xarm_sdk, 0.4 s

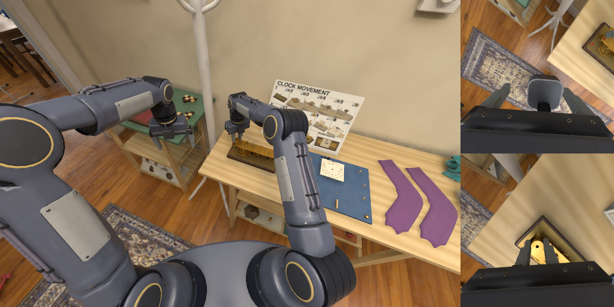R 653 -109 88, 1 0 -100, 35 -94 0, 24. L 496 143 249, 0 0 -100, 0 -100 0, 110. Base. Camera 52 -9 736, 62 -7 -78, -11 -99 0
right.set_servo_cartesian([653.4, -108.6, 88.0, 180.0, -0.5, 20.4])
right.set_gripper_position(189)
left.set_servo_cartesian([496.2, 142.6, 249.5, -180.0, 0.1, 0.0])
left.set_gripper_position(850)
base.move(0.0, 0.0, 0.0)

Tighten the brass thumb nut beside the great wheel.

right.set_servo_cartesian([650.0, -109.9, 88.3, 180.0, 0.0, -31.7])
right.set_gripper_position(0)
left.set_servo_cartesian([495.9, 142.6, 249.6, -180.0, 0.1, 0.0])
base.move(-0.2, 0.1, 0.0)
